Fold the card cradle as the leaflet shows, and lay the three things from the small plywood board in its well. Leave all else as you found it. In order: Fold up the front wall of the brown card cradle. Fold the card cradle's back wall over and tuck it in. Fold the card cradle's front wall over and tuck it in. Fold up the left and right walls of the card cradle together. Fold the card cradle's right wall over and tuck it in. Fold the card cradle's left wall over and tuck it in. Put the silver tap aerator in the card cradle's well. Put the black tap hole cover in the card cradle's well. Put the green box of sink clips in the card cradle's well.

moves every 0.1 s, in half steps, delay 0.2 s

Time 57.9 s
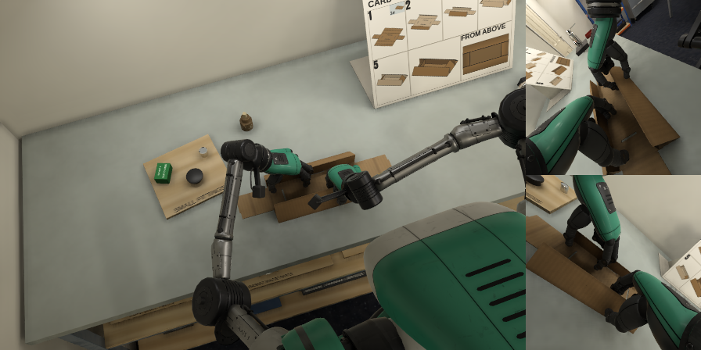C560 R523763383502600497474504596023t515533623i524571626m507571626r490540562l479540555e609689381 L494765392501600499403501475069t515495625i524412626m506412625r490459565l479461559e457734309

R508452507506492502500t500491501i500502499m500502499r500500502l500500502 L489476494m500498500
R517460512504482501500t500492501m500500499 L482466492m500499500
R524474516502472501500t500494500i500499499r500500502l500500502 L472462489
R529482520500464500500t500497500r500500502 L465460486m500501500
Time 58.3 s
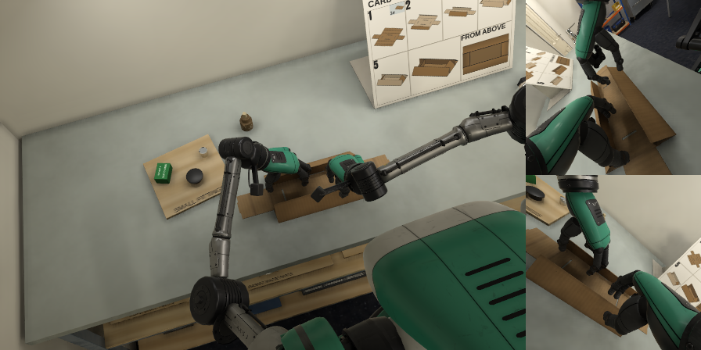C560 R525754385501600500468500595034t515525624i524574625m507574626r490540564l479540557e614685380 L491761391499600498403499475074t515497624i524409626m506409626r490459566l479461559e456732309

R530486518500466500500m499499500 L465464486
R519492513500478500500l500499501 L478478490
L491490497
hold
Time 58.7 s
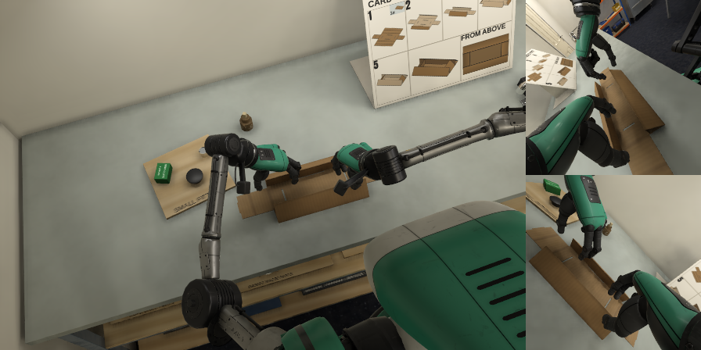C560 R530750388501600500449500586036t515522624i524573625m506573626r490540565l479540558e626685377 L485754388499600499403499474073t515497624i524409626m506409626r490459566l479461559e452729307

R500500500l500500501
Re498494499
hold
hold
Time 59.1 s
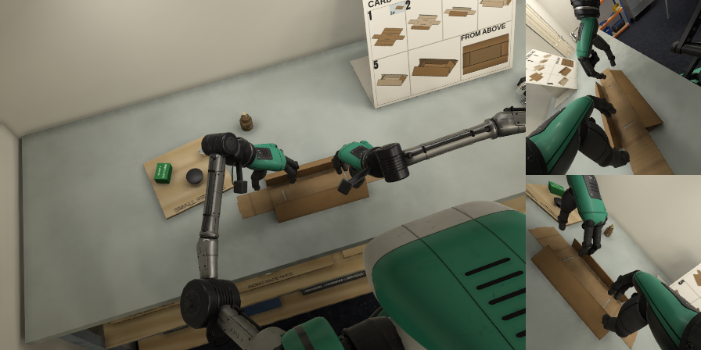C560 R530750389501600500448500586036t515522624i524573625m506573626r490540565l478539560e626684377 L485754388499600498403499475073t515497624i524409626m506409626r490459566l479461559e452729308

hold
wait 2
R503502497
R504502495
hold
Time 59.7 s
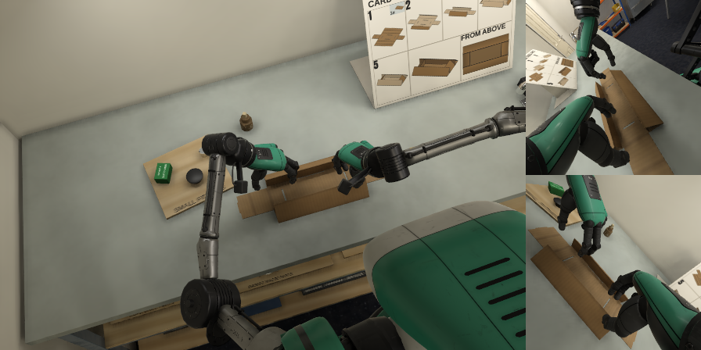C560 R530751388501600500448500586036t515522624i524573625m506573626r490540566l478539560e626684377 L485754388499600498403499475073t515497624i524409626m506409626r490459566l479461559e452729308

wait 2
Rt500498501i499502501m500499499
Rt500490502i498511502m499488492
Rt500479501i496522501m499478477
Rt501472499i495526499m500474460
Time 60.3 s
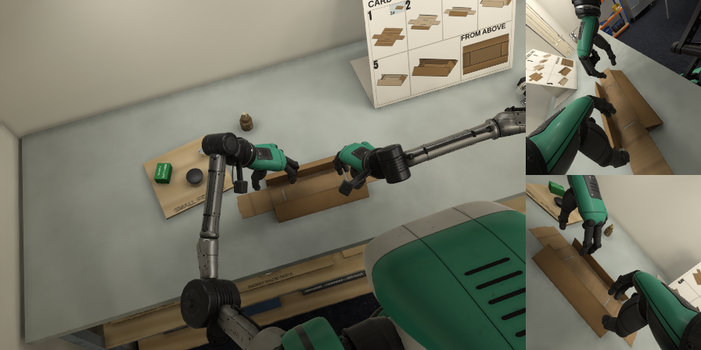C560 R530751388501600500448500586042t514516626i523580627m505565620r490540566l478539560e627684377 L485754388499600498403499475073t515497624i524409626m506409626r490459566l479461559e452729308

Rt501476497i494521497m501486462
Ri495511497m501496478
Rm501498492
Rm500499495
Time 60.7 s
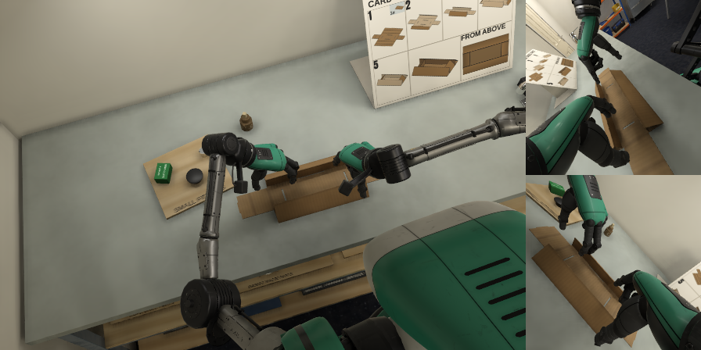C560 R530751388501600500448500586071t515489623i516605624m506545579r490540566l478539560e627684377 L485754388499600498403499475073t515497624i524409626m506409626r490459566l479461559e452729308

hold
Rm500500497 Li500499500m500501499
Lt500504500i498495500m499516495
Lt500509500i494490500m499538478
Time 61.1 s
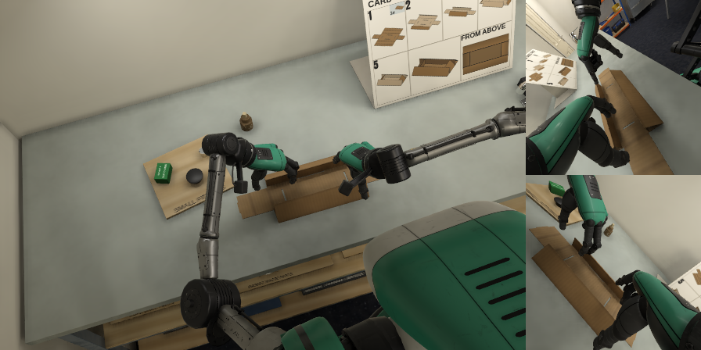C560 R530751388501600500448500586072t515488623i515606624m506544575r490540566l478539560e627684377 L485754388499600498403499475073t515497624i524409626m506411625r490459566l479461559e452729308

Lt500513499i493488498m500541461
Lt500511499i494491498m500528460
Li498496499m501508474
Li498496499m501502488
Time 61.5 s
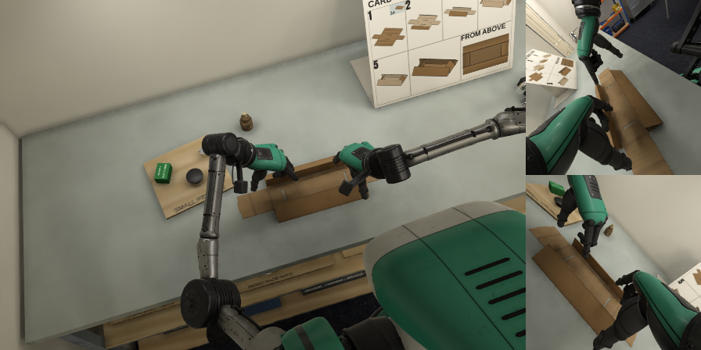C560 R530751388501600500448500586072t515488623i515606624m506544574r490540566l478539560e627684377 L485754388499600498403499475069t515510624i517398625m505454588r490459566l479461559e452729308

Li499498499m500501494
R500498500t500502501i500499500 Lt500496502i499500500
R516500510500484500500t500511502i500494502 L488500492501500498500t500490502i500505502
R541500522500462500500t500516501i500489502 L470500482503500492500t500486501i500509501
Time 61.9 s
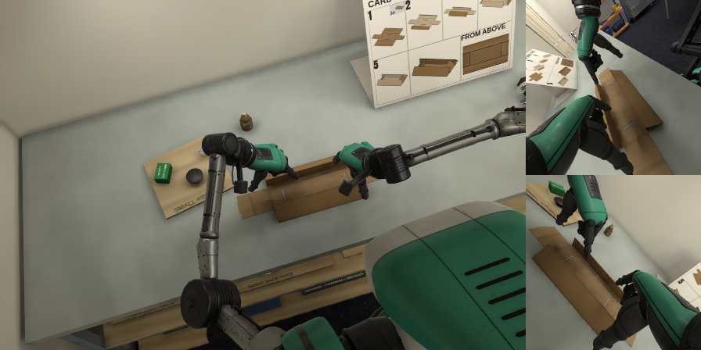C560 R530751388501600500448500586071t515488623i515605624m506544574r490540566l478539560e627684377 L485754388499600498403499475070t515511623i515396624m506456574r490459566l479461559e452729308

R563502534497444501500t500512501i500488501 L454500474503500491500t500488500i500512501
R570502536497436501500t500507500 L451498471506500489500i500512496
R568504537499436502500i500497498e582516451 L451502471506500489500i500511490
R564504536499436502500t500500497i500495490e565514456 L452508473504500489500t500500497i500512483
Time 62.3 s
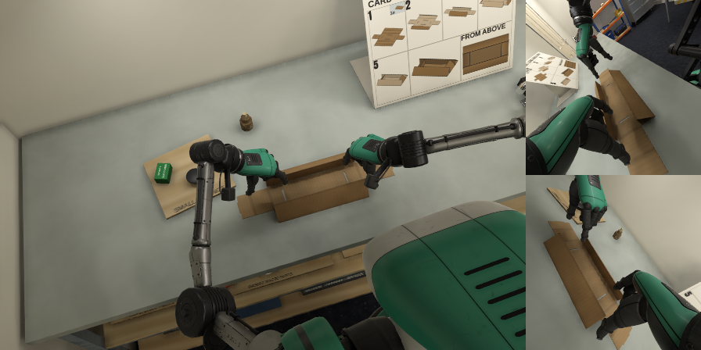C560 R541751393501600499423501564048t515504626i515590627m506544574r490540566l478539560e643688370 L477754384505600501403505475047t515495626i515410625m506457574r490459566l479461559e449731302

R554508533501436504500t500504494i500491485e547518467 L455514477501500490500t500496493i501510486
R546518528501436509500t500510486i500490483e528522478 L460518480t501490485i502510492e489500475
R537528521501438511500t500511484i501490490 L467528485501500498500t501490484i501505498
R532530519500438513500t500509487i501491496 L473528491t501490489i501504500
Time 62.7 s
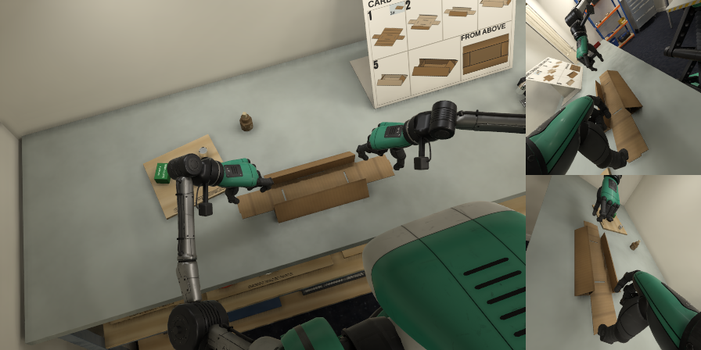C560 R552754400499600500403499526037t516509619i516580611m506544574r490540566l478539560e653691363 L468757379511599503404512475034t516490618i516425608m506457574r490459566l479461559e446733296

R527538515500438513500t501510494i500497499 L482536492t500492496i500501500
R522538516499438515500t500504500i500499500 L487534496t499496500i501507498m500500499r500500499l500500499
R515540511500454513500t500505499i501493498m500500499r500500499l501500499 L492532497t500499499i500502500m501500500r500500501l500500501
R508540507500476506500t500499499i500497500m500500501r500500501l501500500 L496526499t501498499l500500501
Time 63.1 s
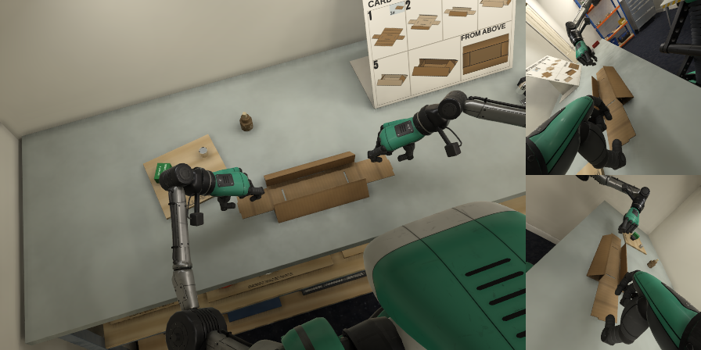C560 R558762404490599497403490480022t516521607i517573607m506544574r490540565l478539560e652696364 L464764378512599503404512475021t516479607i517431607m506457574r490459565l479461559e445733293

R504532501t501502499m500500501 L500516500t501497499m500500501
Rt501502499i500498500m500500499r499500500 Lt500495498i500505498m500500499r500500499l500500499
Rt501509498i502490497m500500497r500500497l500500498 Lt500499500i500499500m499500500r500501500l500500499
Rt500501500i500499500m500500499r499500500l500499500
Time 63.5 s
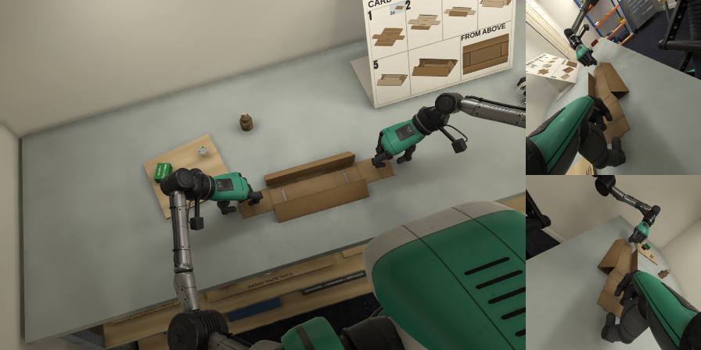C560 R559767404489599496404488474017t517524606i517568607m506544574r490540566l479539560e650699366 L464767378511599503404512475016t517476606i517433607m506457574r490459566l478461560e446734293

Ri499504501m500500501r500500501 Lm500500501
Rl500500501
hold
R500498500
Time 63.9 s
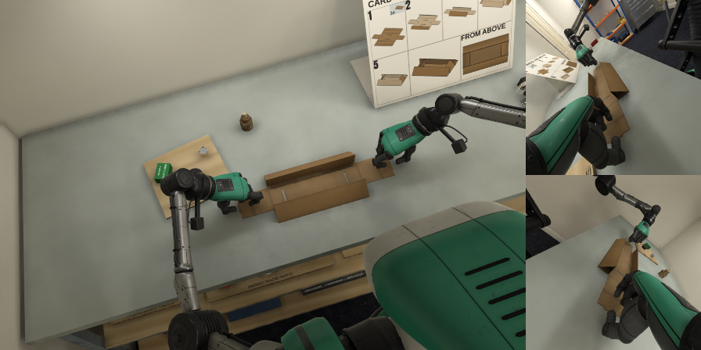C560 R559767404489599496404488474016t517525606i517569607m506543574r490540566l479539560e650699366 L464767378511599503404512475018t517476606i517430607m506457574r490460566l478461559e446734293

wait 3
R500506500 L498508499
R497516501 L496518499
R497520501 L496522499
R497514501 L498516499
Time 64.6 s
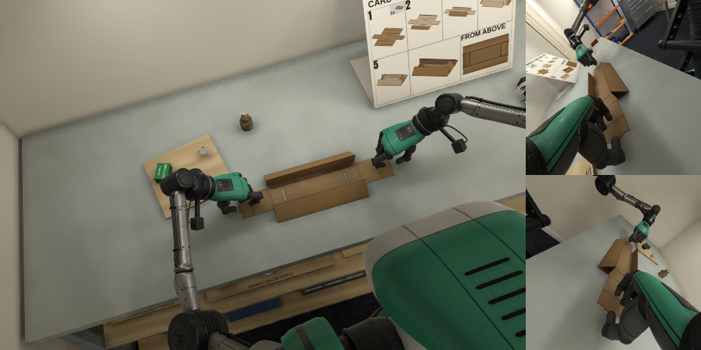C560 R559768404489599497404489474017t517524606i517570607m506543574r490540566l479539560e649700366 L463768378511599503404512475018t517476606i517430607m506457574r490460566l478461559e446735293

R498508499 L500510500
L503510499
R500504500 L503508499
R499506502
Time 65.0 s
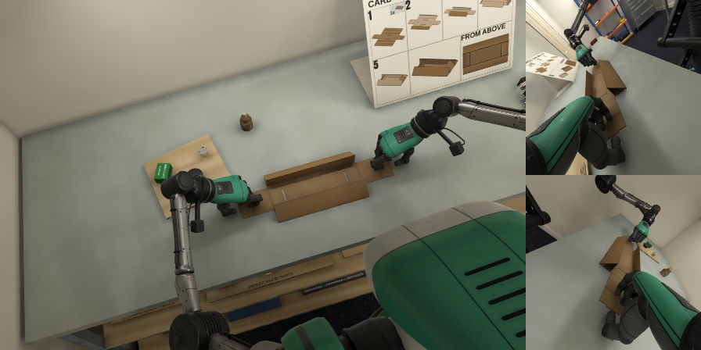C560 R559770404489599497404489474017t517524606i517570607m506543574r490540566l479539560e649700367 L463770378511599504404512475018t517476605i517430607m506457574r490460566l478461559e446735293

L502506501
Lt501501502
Rt500499501
hold
hold
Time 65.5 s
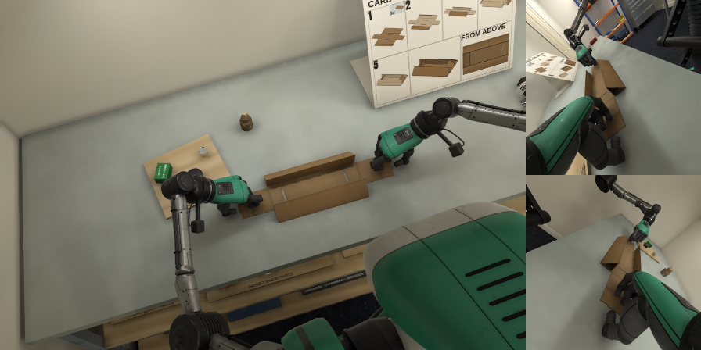C560 R559771404489599497404489474017t517524606i517570607m506543574r490540566l479539560e649700367 L463770378511599504404511475018t517476606i517430607m506457574r490460566l478461559e446735293

L502506501499500497500t501501502
R496502499499500502500 L506504502
R490502499t500498501 L508502503499500497500
R488502498499500502500 L508502501499500497500t501500502
R491502497t500499501
R497502497 L504504501t501499501
L504504501
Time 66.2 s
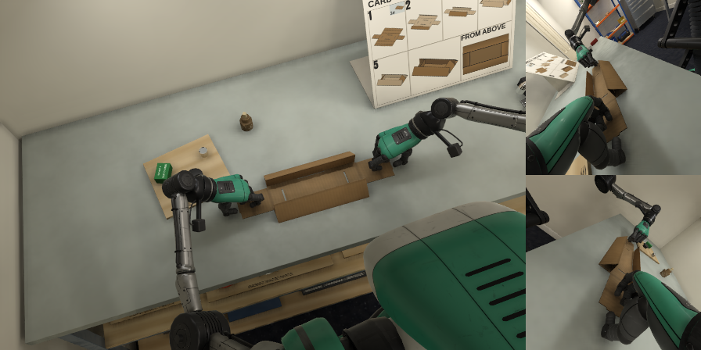C560 R557771404488599497404488474019t517523606i517570607m506543574r490540566l479539560e648701367 L464769378512599503404512474020t517478607i517430607m506457574r490460566l478461559e447735293

Rt500500501 Lt501498500
R498504499
R496504499t500501501 L504504499
L504504501
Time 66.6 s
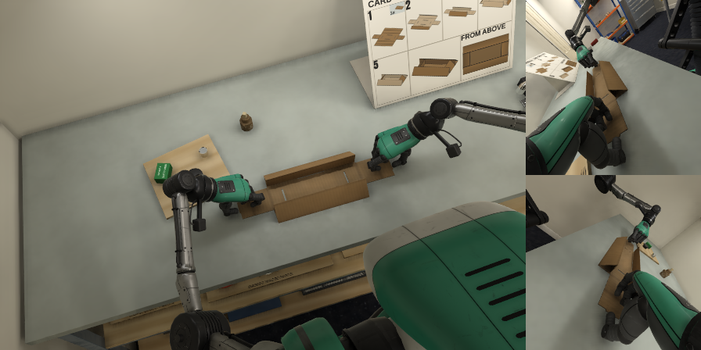C560 R557770404488599497404488474019t517523607i517570607m506543574r490540566l479539560e648701367 L464769378512599503404512474019t517477607i517430607m506457574r490460566l478461559e447735293

Lt500499499
L502504501
hold
Rt500502500 Lt500498500
Lt500498500
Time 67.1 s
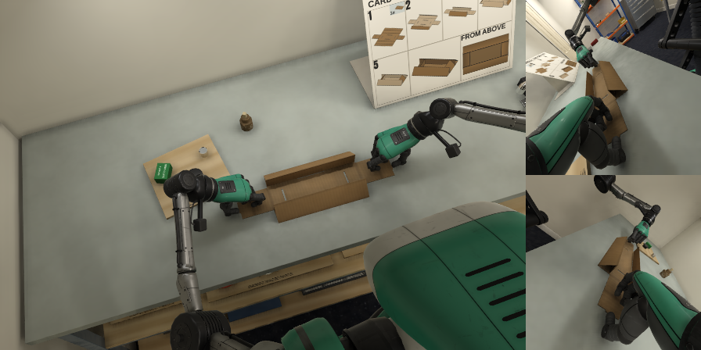C560 R556770404488599497404488474019t517523607i517570607m506543574r490540566l479539560e648701367 L465769378512599503404513474019t517477606i517430607m506457574r490460566l478461559e447736293

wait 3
R496504499t500503499 L504502501
hold
hold
Lt500497500
L504504501
hold
Rt500504499
hold
Lt500496499
hold
hold
R495502496 L506502502
R495500496 Lt500495499
R495498496 L506498502
R495494496t500505499 L506494502
R495490496 L508490503
R492486497 L508486503
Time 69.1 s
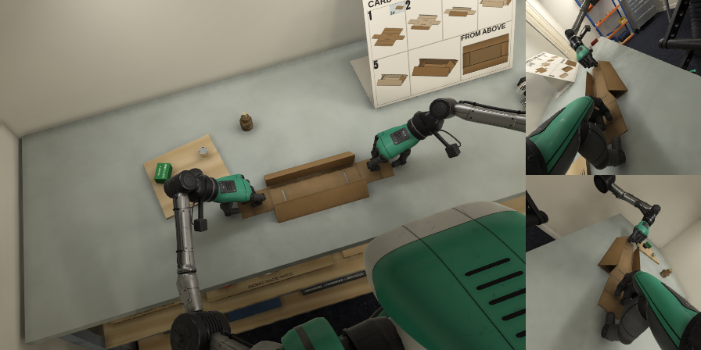C560 R556770404488599497404488474019t517523607i517570607m506543574r490540566l479539560e648701367 L465769378512599503404512474020t517478607i517430607m506457574r490460566l478461559e447736293

R491484495 L509484503t500494498
R489480494 L511480504t500493498
R487478496 L516478503
R485478495t500507497 L518480504
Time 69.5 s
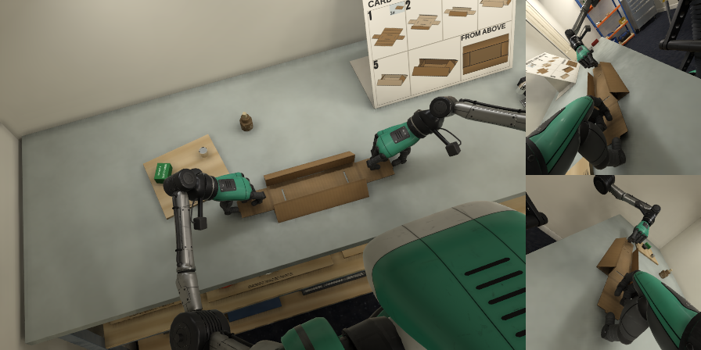C560 R556768404488599497404488474020t517522608i517570607m506543574r490540566l479539560e648700367 L465767378512599503404512474020t517478607i517430607m506457574r490460566l478461559e447735294

R489486496t500507497 L513488504t500492497
R492496497 Lt500493498
R496502499 L506502502
Rt500503500 Lt500496500
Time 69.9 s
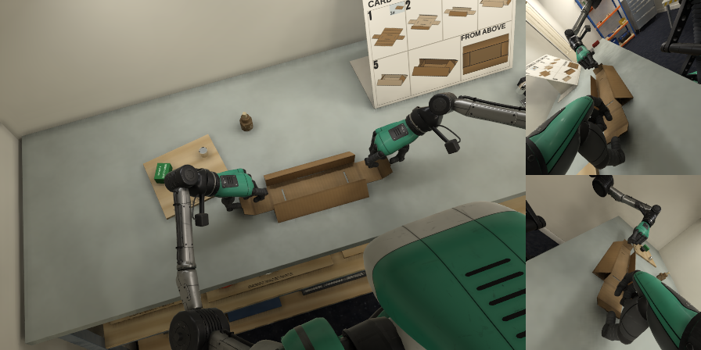C560 R554764403488599497404488474016t517526605i517570607m506543574r490540566l479539560e648699367 L467763379512599503404513474017t517475605i517430607m506457574r490460566l478461559e447734294

Rt500502501 Lt501498501
Rt500500502 Lt501499502
R489498496 L513498504t501500503
R477492492t501499502 L525494508t501501503
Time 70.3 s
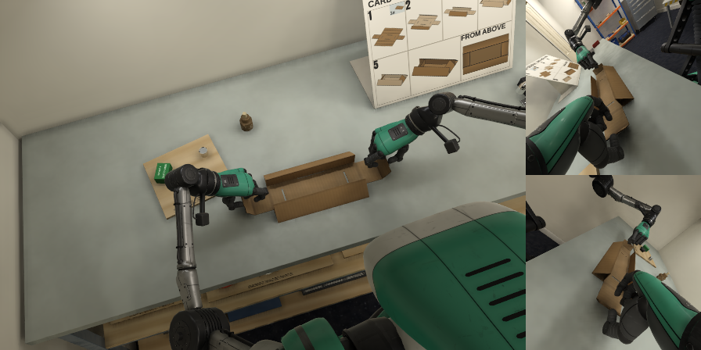C560 R554764403488599497404488474014t516527604i517570607m506543574r490540566l479539560e648699367 L467763379512599503404513474015t516473604i517430607m506457574r490460566l478461559e447734294

R466492489t501499502 L537494510
R462498487t501498503 L539500511t501501502
R462506487 L539508511t501502503
R466514489t501497503 L535514510
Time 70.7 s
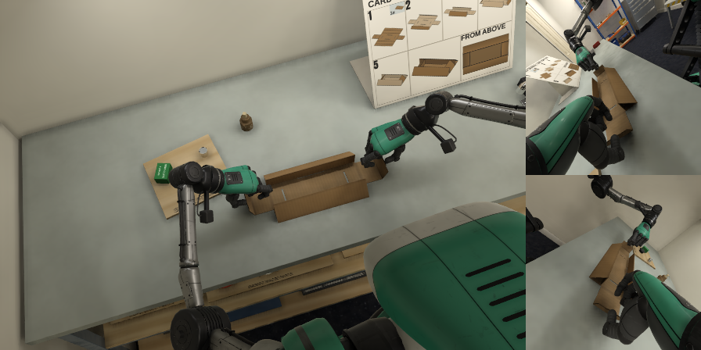C560 R550762402488599497404488474015t516527605i517570607m506543574r490540566l479539560e645699369 L472761380512599503404513474015t517473605i517430607m506457574r490460566l478461559e448735296

R473520491501500498500t501496503 L527518507499500502500t501504503
R480518496501502496500t501496502 L519518506499500504500t500503501
R489514496 L511514504t500502500
R491512497500500500500t500499500 L510512501t499502500
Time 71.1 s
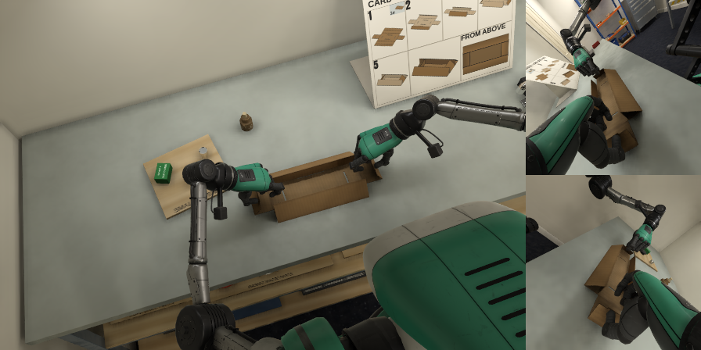C560 R543765400489599497404489474018t517524608i517570607m506543574r490540566l479539560e641699372 L478764382511599502404512474018t518476608i517430607m506457574r490460566l478461559e449736297

R493510496 L508510501
R496506499t500500499 Lt499501500
R509494503501500498500 L491494497501500503500
R525482506501500496500t500501499e513484494 L475482494t500500499
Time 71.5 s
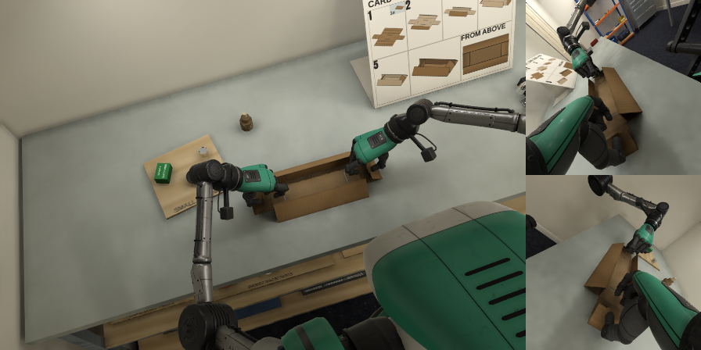C560 R542767400490599497404489474019t517522608i517570607m506543574r490540566l479539560e640700372 L480766382510599502404511475020t517477608i517430607m506457574r490460566l478461559e450737297

R537488510 L463490490499500502500t500499499
R539508509 L460510489
R531526508 L469526492
R515532505 L484530497
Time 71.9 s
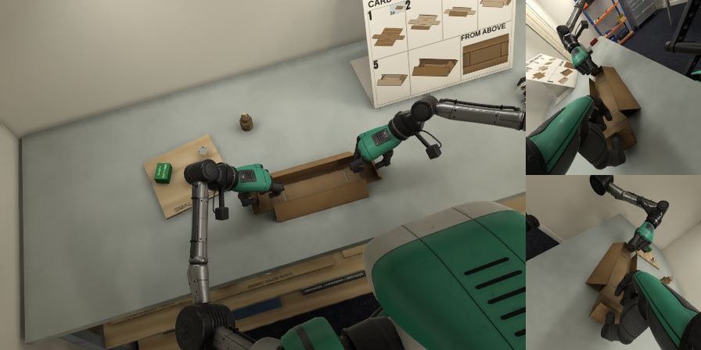C560 R547765401491600498404491474019t517523607i517570607m506543574r490540566l479539560e644699370 L475765381509600502404509475019t517477607i517430607m506457574r490460566l478461559e448736296

R499524502 L500524500
R491514497 L508514501
R489504496 L512504502
R489502496 L514502503
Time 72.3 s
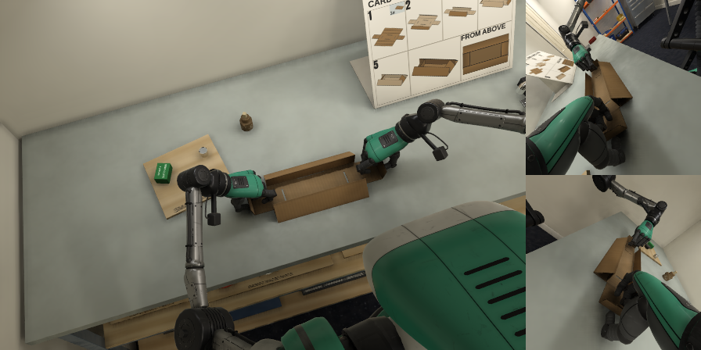C560 R549771402491600497404491474018t517523607i517570607m506543574r490540566l479539560e644700370 L472770380509600502404509474019t517477606i517430607m506457574r490460566l478461559e449737295

R491500497501500498500t500501500 L511500504499500502500
R492498497501500496500 L508498503499500504500t501499500
R494494498504500487500 L506492502497500514500
R492488497506500477500 L508488503494500523500
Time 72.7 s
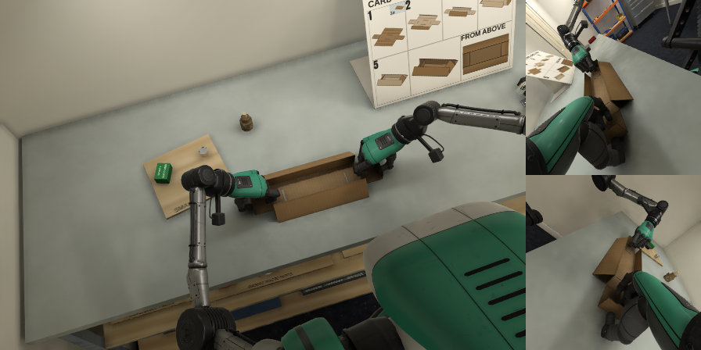C560 R548771401492600498404492474019t517523607i517570607m506543574r490540566l479539560e642700371 L474770380508600502404508474020t517478607i517430607m506457574r490460566l478461559e449737296

R489482496508500469500t499502499e461464521 L509482503492500531500t500497499
R487482494510500463500e453456522 L514480503490500535500
R484480492511500460500t499503498e439452524 L518478504489500539500
R477480492511500460500 L523478506489500540500
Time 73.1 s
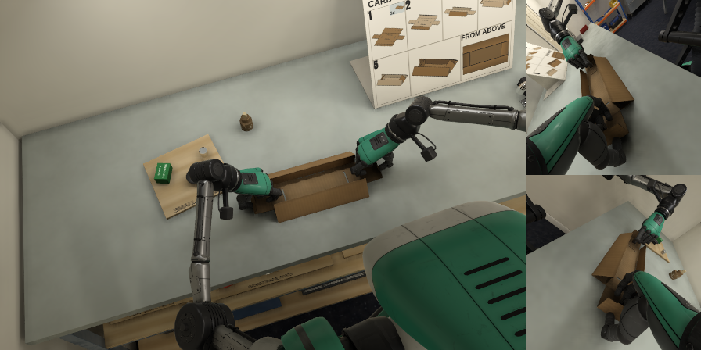C560 R547768401509600502404509474020t517522608i517570607m506543574r490540566l479539560e636694375 L474768381492600497404491474020t517478607i517430607m506457574r490460566l478461559e449734299

R473482491512500458500t500504497 L527482507488500542500t500495498
R475488492511500461500t500505497 L525488506489500539500
R493492496504500487500t500506497 L506494502496502513500
R516498503495498515500t500506497 L483500494503502484500t500493497
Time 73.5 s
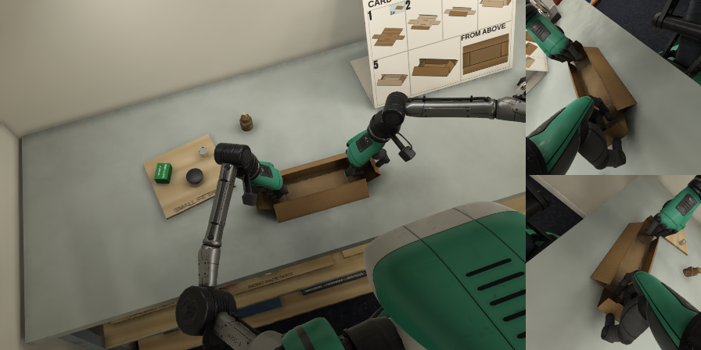C560 R545764401536593509410537476020t516521607i517570607m506544574r490540566l479539560e622686379 L477763381464593490410463476021t517479607i517430607m506457574r490460566l478461559e452729307

R531496508490500535500t500506497 L469496492510500465500r500499500
R533486509489500539500 L470484490511498461500
R527466507490500537500t501502499m500500501 L475466492512498464500t499500500
R520452504490500535500t501498502e560510472 L479454493510500465500t500503501
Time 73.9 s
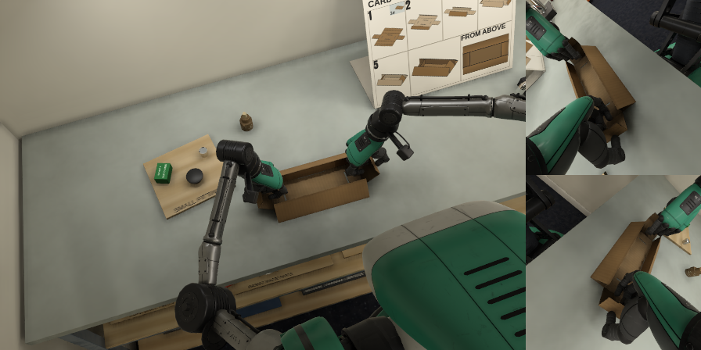C560 R547763402526596507407527475015t516526604i517570607m506543574r490540566l479539560e634690375 L474762381474596493407473476015t517473605i517430607m506457574r490460566l478461559e449730302

R515442505490500535500t500496502e552504471 L482444496510500465500t500504502e485492487
R511442504491500533500t500497502 L486444497509500467500
R507458504492500523500 L492458499507500479500
R504484499 L499484497
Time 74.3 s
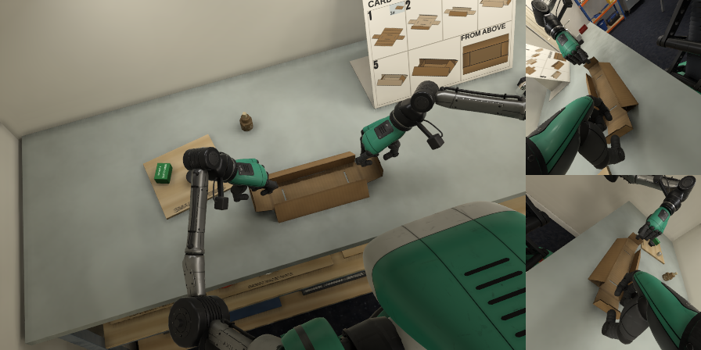C560 R550754402501600501403502474017t517525606i517570607m506544574r490540566l479539560e645692370 L471753380499600499403499474018t517475606i517430607m506457574r490459566l478461559e446729299

L500498500499500497500
L500500500
hold
Rt500499501i500501502
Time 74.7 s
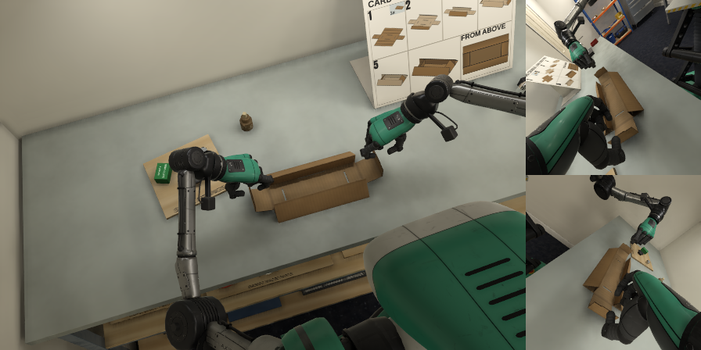C560 R551750402495600498404494474017t517524606i517570607m506544574r490540566l479539560e646693369 L471749380506600501403506475018t517476606i517430607m506457574r490459566l478461559e446729299

Rt500495508i500508510m499500510
Rt500483516i501521517m499511531
Rt500472516i504529514m499540547
Rt499472508i506523506m501553539
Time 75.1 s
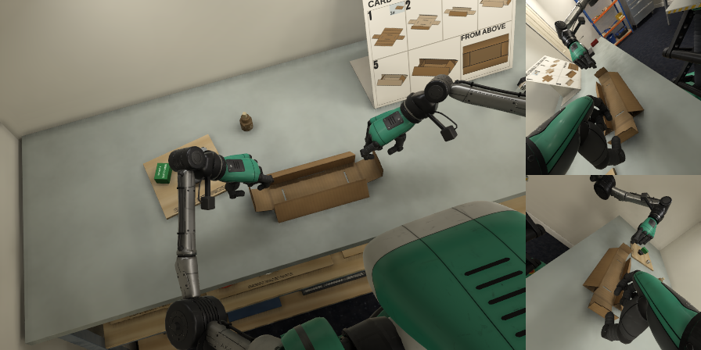C560 R551750402495600498404494474029t517518615i517580619m505544588r490540566l479539560e646693369 L471749380506600501403506475018t517476606i517430607m506457574r490459566l478461559e446729299

Rt499481500i504511500m501548518
Rt498491498i503505499m501528502
Rm500513499
Rt499498500m500505499
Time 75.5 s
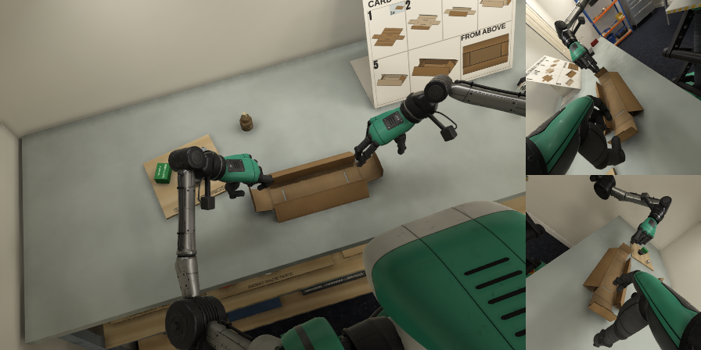C560 R551750402495600498404494474096t516490623i522604625m506601626r490540566l479539560e646693369 L471749380506600501403506474018t517476606i517430607m506457574r490459566l478461559e446729299

Ri501501500
Lt500502503i499497505m500500503
Lt501510512i500487514m499497519
Lt500523517i503475517m498476541
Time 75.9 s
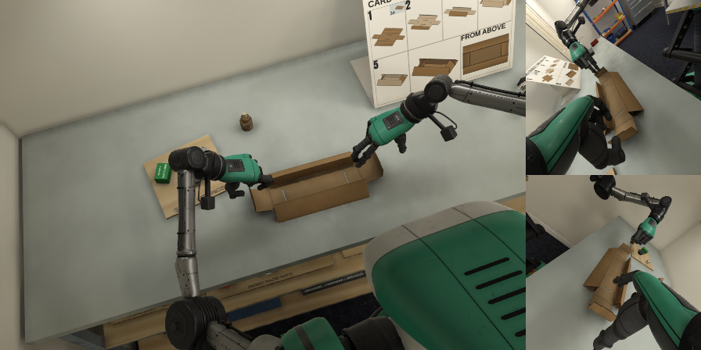C560 R551750402495600498404494474096t515487623i524606624m506606625r490540566l479539560e646693369 L471749380506600501403506474021t517478608i516427611m506457577r490459566l478461559e446729299

Lt499530513i505474511m499453544
Lt500524505i505483503m501442529
Lt498514499i504493499m502465509
Li503495499m501480501
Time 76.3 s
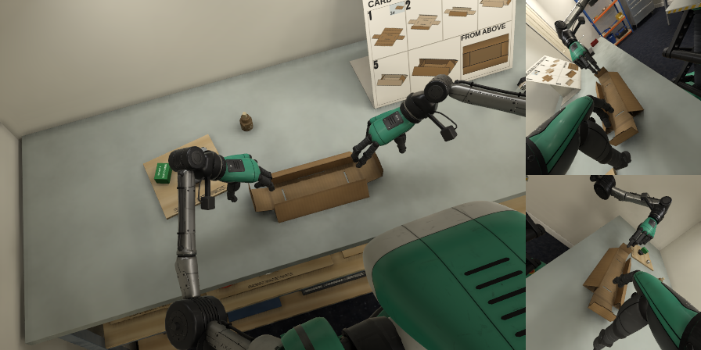C560 R551750402495600498404494474096t515488623i524605624m506606625r490540566l479539560e646693369 L471749380506600501403506474086t517507624i521399626m505413625r490459566l478461559e446729299

hold
Rt500502501i500497501m500497500 L504498501t499498501i501504501m500503500
R508494503t500508501i500492501m500492500 L530494512499500504500t500492501i500512501m500511499
R516490508t500511501i500488500m500487500 L559488524498502506500t500488502i500514501m500511500
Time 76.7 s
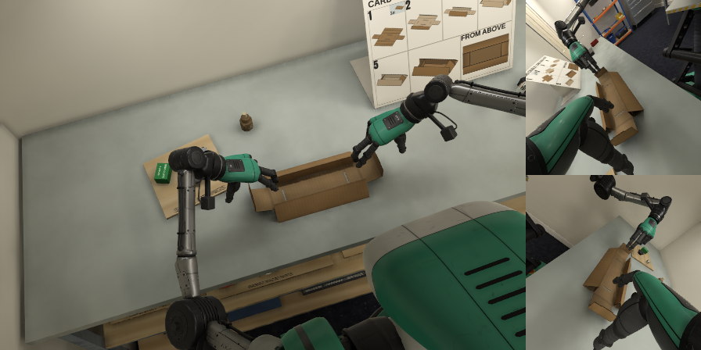C560 R551750402495600498404494474096t515488623i524604625m506605625r490540566l479539560e646693369 L471749380506600501403506474096t515512623i524396625m506396626r490459566l478461559e446729299

R522488510501502503500t500512500m500487500 L583490530499502508500t500487501i500511500m500511500
R524490510t500513500i500495498m500488500 L589496532500500506500i500511500m500512500
R522490510499500504500t500513500i500494499m500488500 L590512528499500504500i500511500m500512500
R522492510499500504500t500514500i500489500m500488500 L587526525t500497498i500511500m500512500
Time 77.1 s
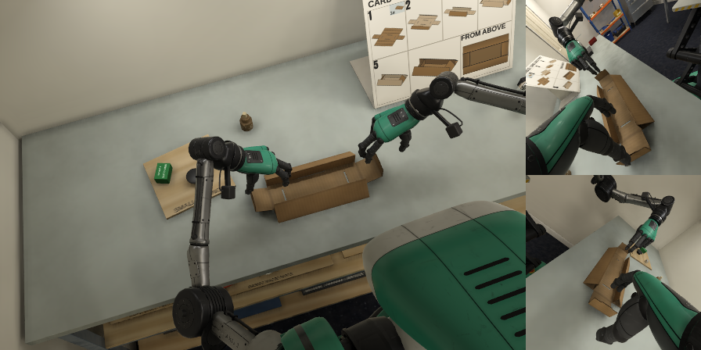C560 R555748404493600499403493475070t515505624i524591625m506588625r490540566l479539560e648693367 L487748386501600500403501475067t515496626i524415626m506414625r490459566l478461559e451729306

R523500508498500506500t500512500i500487500m500488500 L572542518t500492499i500504500m500505500
R525508508497500509500t500510500i500487500m500488500 L549550512t500490500i500504500m500505500
R523516508496500511500t500509500i500488500m500488500 L525556506t500499500i500502500m500501500
R515522505497500509500t500509500i500488500m500493500 L512554502t500493500i500507499m500507499r500500499
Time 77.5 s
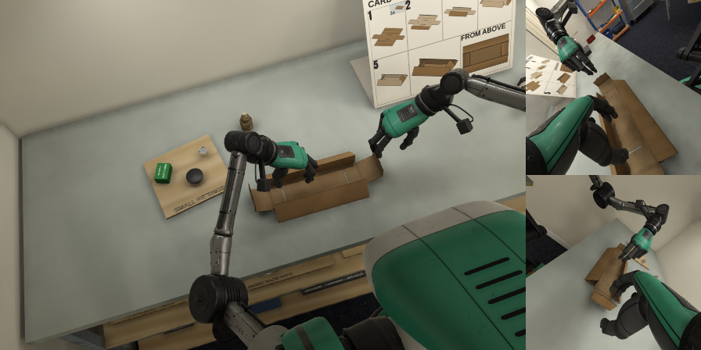C560 R559748406489599497404489475043t515518624i524578625m506574625r490540566l479539560e651694365 L499755389500600499403500475053t515490624i524422626m506422625r490459566l478461559e457733310

R510526501497500508500t500508500i500496500m500495500 L503546499502500501500t500499500i500501500m500501500
R508528501497500508500t500502500i500495500 L500534500t500495500
R506528502497502508500t500503500 L498528499t500497500
R506526502499502508500t500505499i500496499m500497499r500500499l500500499 L500526500
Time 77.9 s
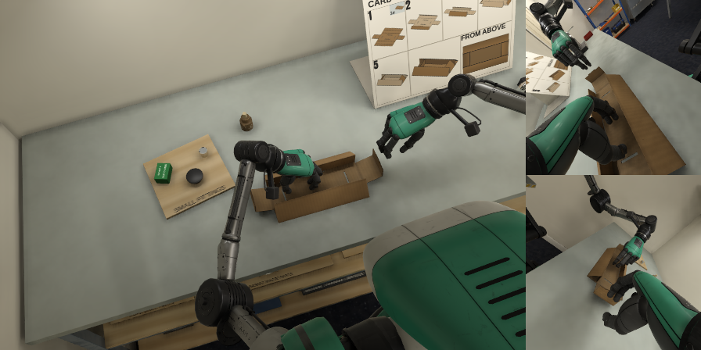C560 R561753406483598495405483475025t515527624i524568625m506566625r490540566l479539560e653697363 L501765389500600500403500475046t515486625i524425626m506425625r490459566l478461559e458736308

R506518502t500501500i500499500m500499500r500501500l501500500 L498528499t500497500i500498500r500500501
R503510503t500504499i500498499m500498499r500500499 Lt500496500m501499500
Rt501510497i499495499m500495498r500500498l500500498 L498528499t500495500
Rt500499501i500501501m500501501r500500501l499500500 Lt500494500i500497501
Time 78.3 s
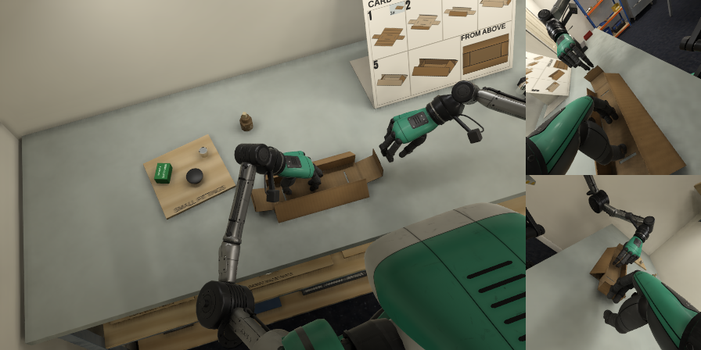C560 R563757406480598495405479476020t515530624i524564625m506564625r490541566l479539559e654698362 L501765389500600501403500475046t515486624i524426625m506425625r490460566l478461559e458737308

R497500503i500502501r500500501l500500501 Lt500496500i500498501
Rt499494502 Lt500493499i500501500m500502500r500500499
Lt500489499i500503500m499504500r500500497l501499497
R496500507
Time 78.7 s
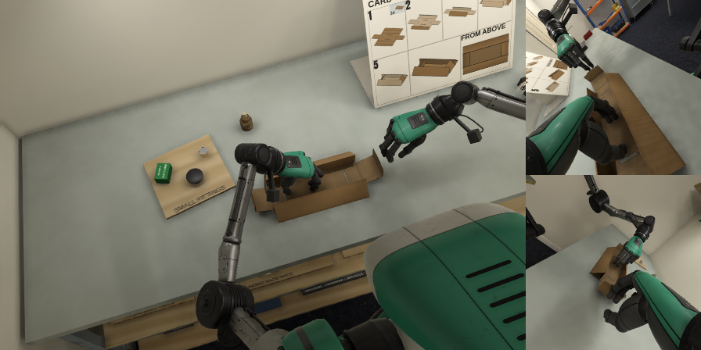C560 R562757406480598495405479476020t515530625i523564625m506565626r490540566l479539560e654699363 L501765389500600501403500475046t515486624i524426625m507425625r490460566l478461559e458737308

Lr500500497
R496502505 Lt500490499i500502500m500500499r500500497l500500498
Lt500492500i500501500m500499500r500500497l500500498
Lt500493500m500498500r500500497l500500498
